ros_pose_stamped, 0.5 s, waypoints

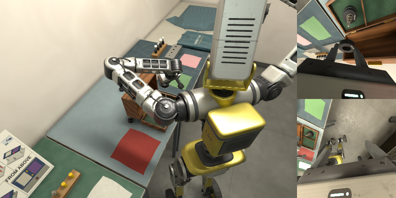R 351 -306 468, 0 0 -100, -1 -100 0, 110. L 384 114 202, 50 9 -86, -18 98 0, 48. Base. Camera -366 358 910, 67 -12 -73, -25 -97 -6
right_pose: {position: {x: 0.3507, y: -0.3057, z: 0.4680}, orientation: {x: 1.000, y: -0.003, z: -0.001, w: 0.001}}
right_gripper: {position: 0.1100}
left_pose: {position: {x: 0.3835, y: 0.1137, z: 0.2021}, orientation: {x: -0.087, y: 0.961, z: 0.026, w: 0.260}}
left_gripper: {position: 0.0480}
base: {forward: 0.0000, left: 0.0000, turn_left: 0.000}

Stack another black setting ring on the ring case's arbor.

right_pose: {position: {x: 0.3506, y: -0.3058, z: 0.4680}, orientation: {x: 1.000, y: -0.003, z: -0.001, w: 0.001}}
left_pose: {position: {x: 0.3785, y: 0.1078, z: 0.1046}, orientation: {x: -0.087, y: 0.962, z: 0.025, w: 0.259}}
left_gripper: {position: 0.0381}
base: {forward: 0.0000, left: 0.0000, turn_left: 0.001}
